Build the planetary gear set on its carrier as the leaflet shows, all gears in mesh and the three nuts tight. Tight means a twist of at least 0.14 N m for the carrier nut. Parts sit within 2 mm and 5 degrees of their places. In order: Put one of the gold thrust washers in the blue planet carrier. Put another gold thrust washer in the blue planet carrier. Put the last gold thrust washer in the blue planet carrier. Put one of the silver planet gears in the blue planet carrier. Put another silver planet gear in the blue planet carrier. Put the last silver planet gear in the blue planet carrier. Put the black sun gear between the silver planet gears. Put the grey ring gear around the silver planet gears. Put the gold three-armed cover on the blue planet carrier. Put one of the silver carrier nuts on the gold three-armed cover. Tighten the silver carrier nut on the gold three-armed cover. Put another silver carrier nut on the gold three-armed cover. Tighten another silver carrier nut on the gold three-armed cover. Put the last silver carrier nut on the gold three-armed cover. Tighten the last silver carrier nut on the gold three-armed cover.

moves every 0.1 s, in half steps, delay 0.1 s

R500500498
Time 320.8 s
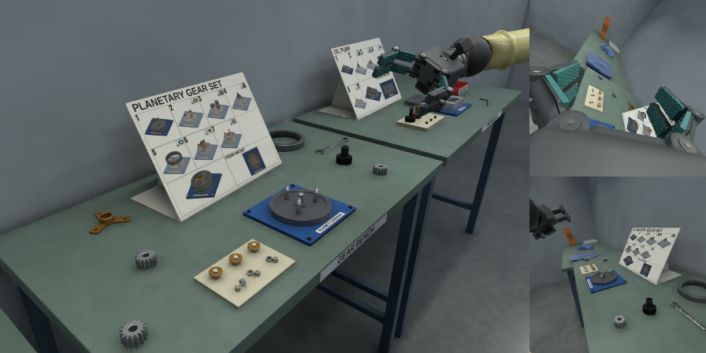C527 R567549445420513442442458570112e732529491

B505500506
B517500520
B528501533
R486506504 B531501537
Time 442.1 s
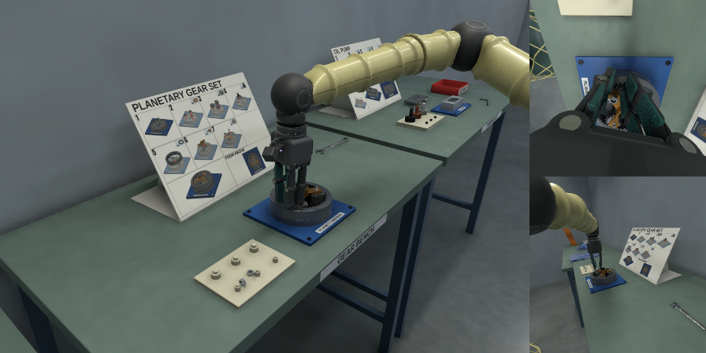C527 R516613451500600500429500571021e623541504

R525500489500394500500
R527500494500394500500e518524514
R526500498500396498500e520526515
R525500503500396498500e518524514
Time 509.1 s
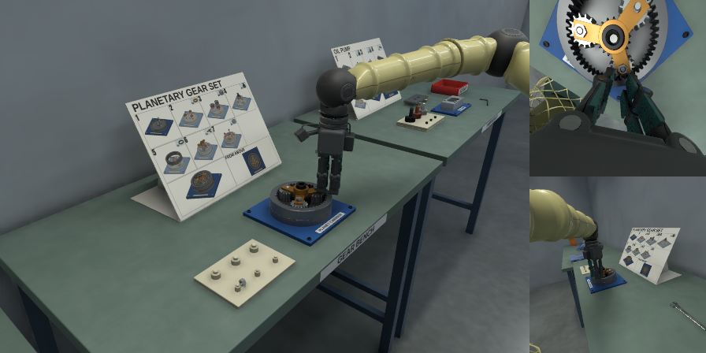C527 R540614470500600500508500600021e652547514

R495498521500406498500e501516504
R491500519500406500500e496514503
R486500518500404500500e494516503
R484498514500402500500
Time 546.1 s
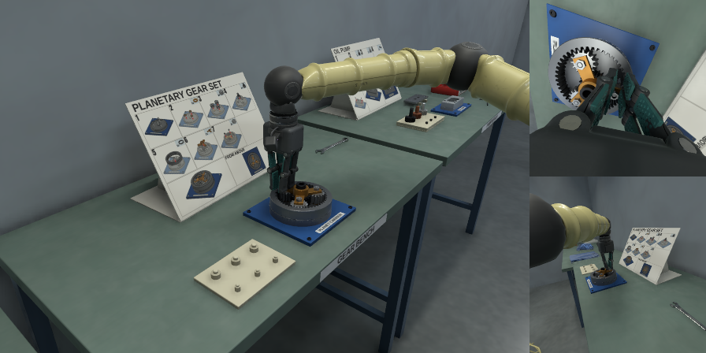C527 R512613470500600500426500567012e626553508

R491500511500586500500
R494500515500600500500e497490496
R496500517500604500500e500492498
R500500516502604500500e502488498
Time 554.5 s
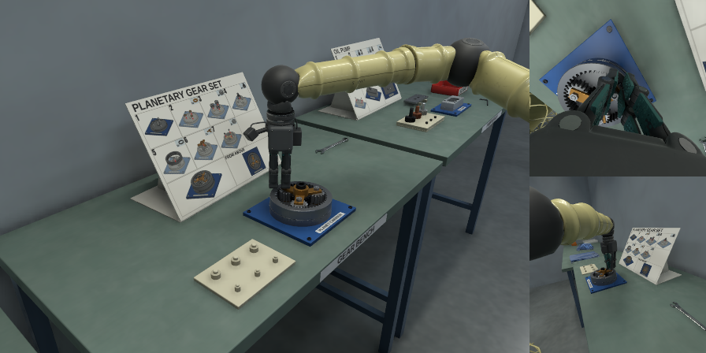C527 R511613475500600500520500598012e626549508

R510498515502604498500
R512498513502602500500
R515498510502602498500
R517498508502602498500e512484500
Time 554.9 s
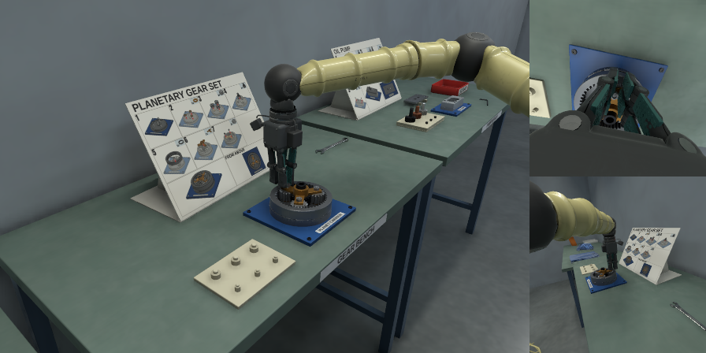C527 R512613477499600499578501562012e629547508

R517498504502602498500e512484500
R518498502502598498500e512484500
R518498498502598498500
R518498496502598498500
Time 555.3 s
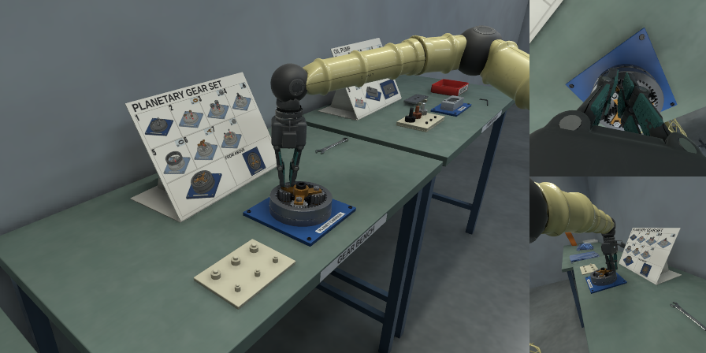C527 R516614478499600500598501481012e633542508

R513498494502582498500
R508498497500548498500
R502498502500500498514
R495498511500448498509
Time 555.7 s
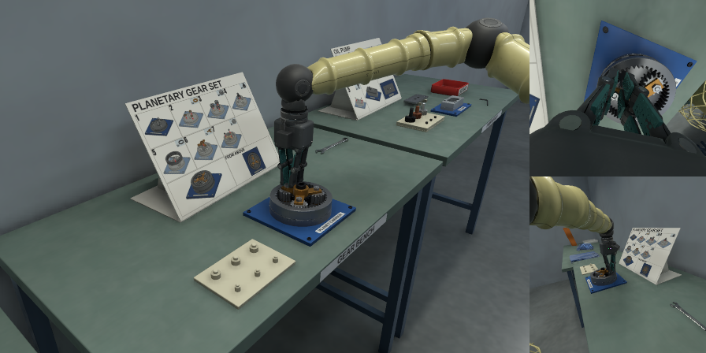C527 R519614477500600500578500437012e634539507

R488498516500414500500e493524505
R484500514500402500500e486528504
R479502509500400500500e482524500
R476500501500400500500e477518497
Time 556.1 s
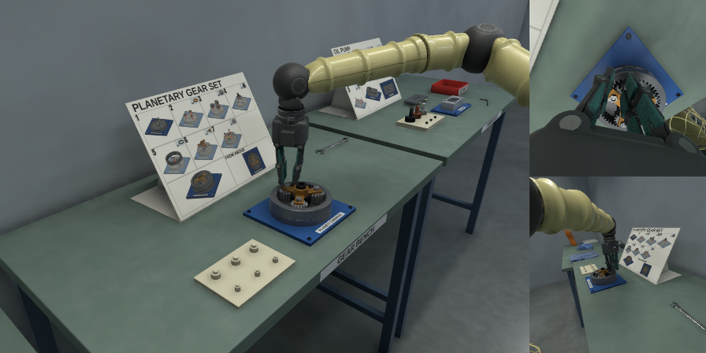C527 R516613481500600500600500495021e631544508

R475500493500400500500e477518497
R476498487500398500500e477514495
R479502483500394500500e477516495
R483500478498394500500e481518496
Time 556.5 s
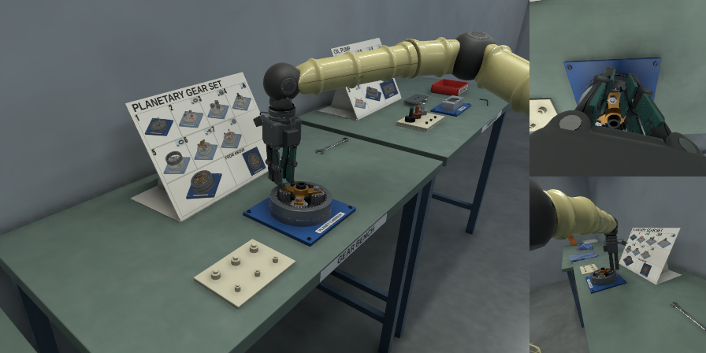C527 R511613480500600500581500559021e627547507

R489498475498394500500e486516498
R492500473500394500500e488512498
R500500474500392500500e494512501
R509500475500392500500e503512504
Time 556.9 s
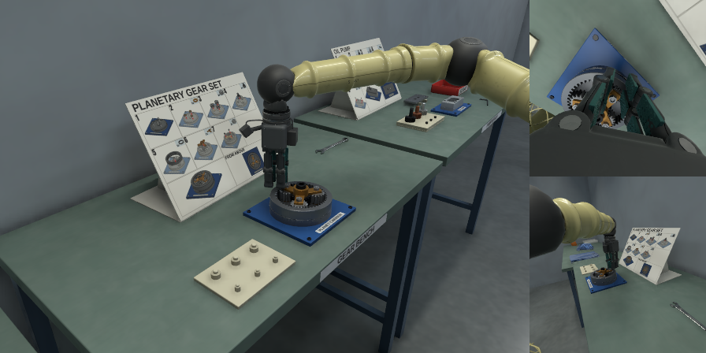C527 R508613475500600500513500599021e624550507

R515500480498394500500e509514507
R520500485498394500500e511518509
R517498492500418500500
R510500497500462500500
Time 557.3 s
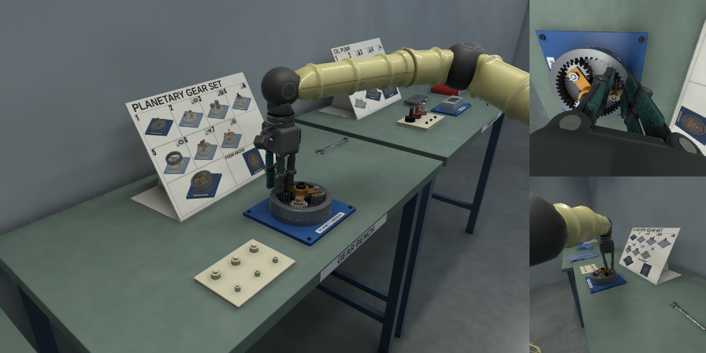C527 R512613470500600500430500572021e626554508

hold
R500500500
R500500500500500500500
hold
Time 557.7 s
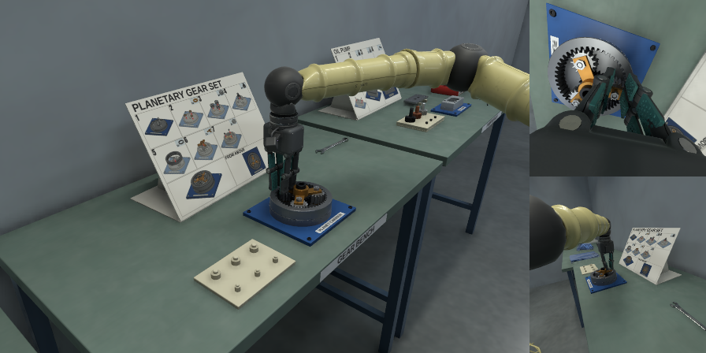C527 R512613470500600500424500565021e626554508

hold
R500500498500506498479
R498500500500518498500
R495498505500552500500
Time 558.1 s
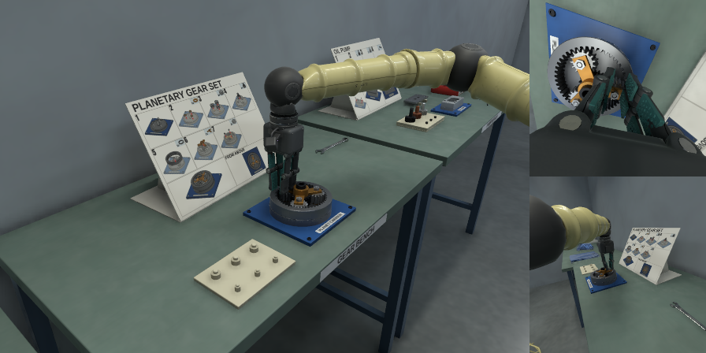C527 R512614470501600500426500568016e625554508

R491498511500586500500
R494498515502600500500e502488498
R496498517502604500500e504490499
R500498518502604500500e506486499
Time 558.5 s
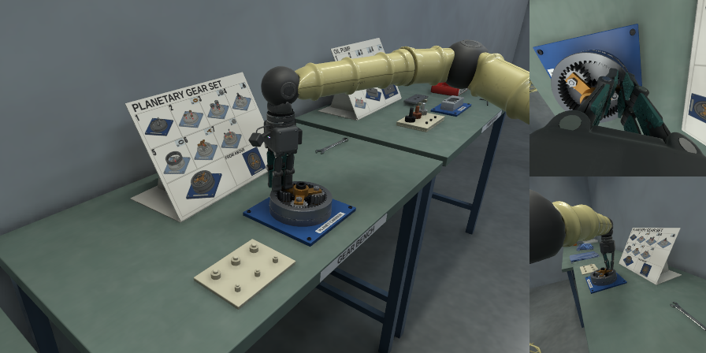C527 R511614472500600500471501596012e625552508

R502498518502602500500e508484499
R506498515502602500500e510486501
R510498515502604500500e510484501
R512498513502602498500e512482500
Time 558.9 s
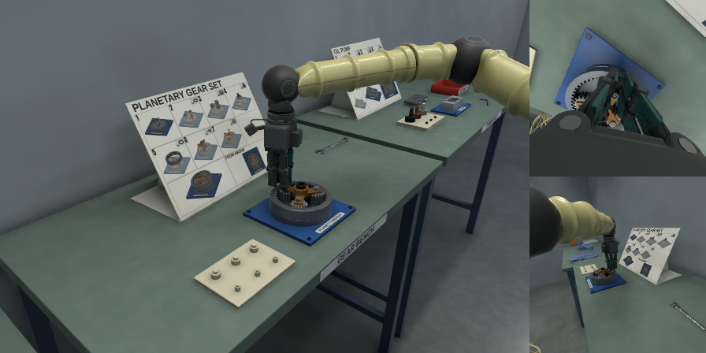C527 R511614476500600499557501582012e628548508

R515498510502602498500e512482500
R517498508502602498500e514480500
R519498504502600498500e516480500
R518498502502598498500e512480498
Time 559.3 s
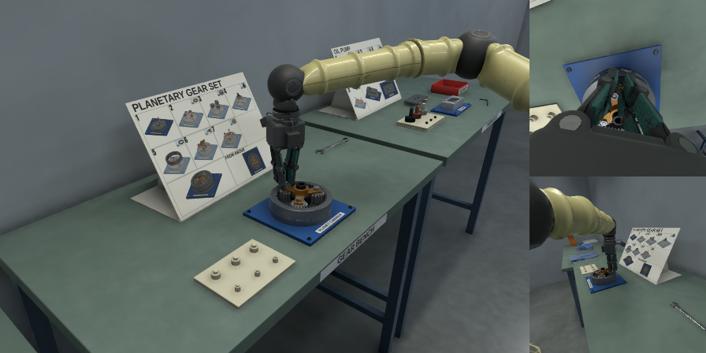C527 R515614478499600499598501518012e631544508

R518498498502598498500e508480497
R518498496502598498500e510478497
R513498494502582498500e503482495
R510498497500548498500
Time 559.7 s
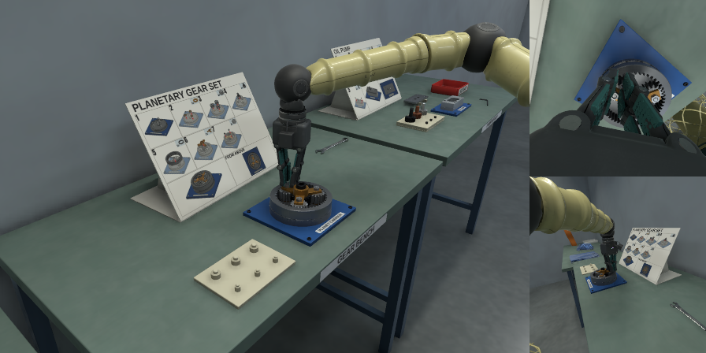C527 R518614478499600500589501454012e633541508

R502498502500502498514
R495498511500448498509
R490498517500412498500
R484500512500402498500
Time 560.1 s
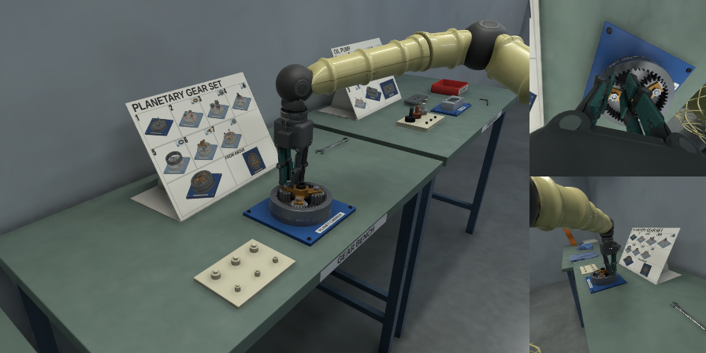C527 R518613479500600500591500459021e633542508

R477500507500402500500e482524500
R476500501500400500500e480526501
R475500495500400500500e477520497
R476500489500398500500e477516495
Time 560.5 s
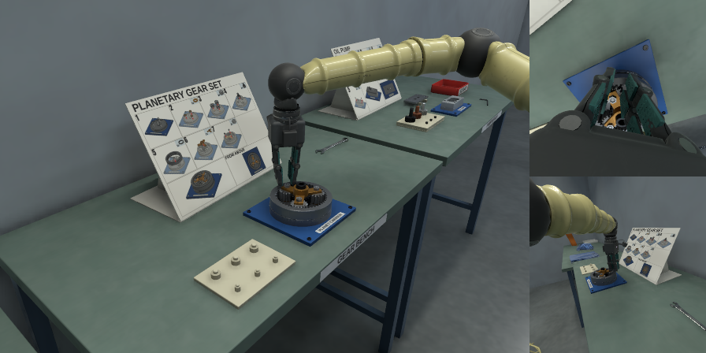C527 R514614481500600500597500524021e630546508

R479502483500396500500e477516495
R483498476498394500500e481514496
R489498475498394500500e486516498
R493500475500394500500
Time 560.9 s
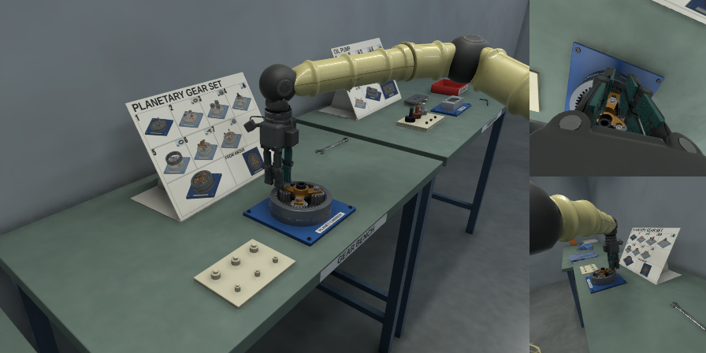C527 R509613477501600500551500586021e625549507

R500500474500394500500
R508500473498392500500
R515500480498394500500e507518507
R518500487498394500500e515516510
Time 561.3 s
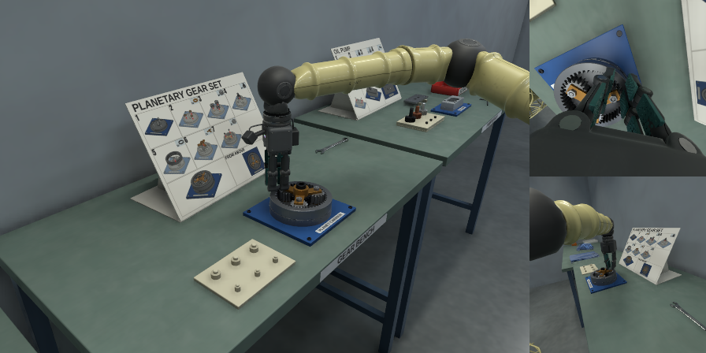C527 R510613471500600500462500593021e624552507

R517500492500418500500e513512508
R510498497500460500500
hold
hold
